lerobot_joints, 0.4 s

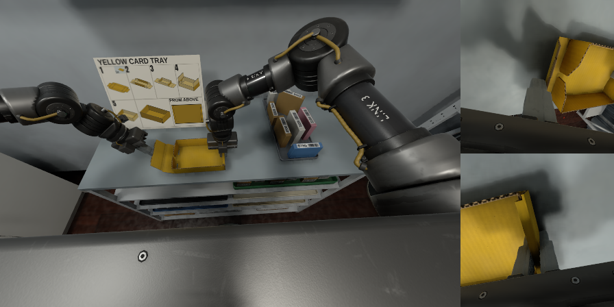R joints 97 -5 -119 92 -60 6 6, 467 8 17, 0 0 -100, 2 -100 0, 9. L joints 100 57 -119 114 -48 11 -33, 459 290 63, 1 -42 -91, 2 -91 42, 0. Torso joints 739. Base. Head -3 58. Camera 117 -3 580, 53 -3 -85, -5 -100 0
{"right_j1.pos": 97.1, "right_j2.pos": -5.4, "right_j3.pos": -119.3, "right_j4.pos": 92.2, "right_j5.pos": -59.8, "right_j6.pos": 5.9, "right_j7.pos": 6.2, "right_grip.pos": 8, "left_j1.pos": 100.1, "left_j2.pos": 56.9, "left_j3.pos": -119.0, "left_j4.pos": 113.5, "left_j5.pos": -48.3, "left_j6.pos": 10.8, "left_j7.pos": -32.6, "left_grip.pos": 0, "t1.pos": 738.6, "forward.pos": 0.0, "left.pos": 0.0, "turn_left.pos": 0.0, "pan.pos": -3.0, "tilt.pos": 58.1}

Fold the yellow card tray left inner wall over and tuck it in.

{"right_j1.pos": 95.8, "right_j2.pos": -5.6, "right_j3.pos": -120.1, "right_j4.pos": 91.1, "right_j5.pos": -59.0, "right_j6.pos": 5.2, "right_j7.pos": 5.6, "right_grip.pos": 0, "left_j1.pos": 101.1, "left_j2.pos": 54.6, "left_j3.pos": -118.1, "left_j4.pos": 115.3, "left_j5.pos": -48.3, "left_j6.pos": 10.0, "left_j7.pos": -28.4, "left_grip.pos": 15, "t1.pos": 741.9, "forward.pos": -0.1, "left.pos": 0.0, "turn_left.pos": 0.0, "pan.pos": -2.9, "tilt.pos": 58.1}
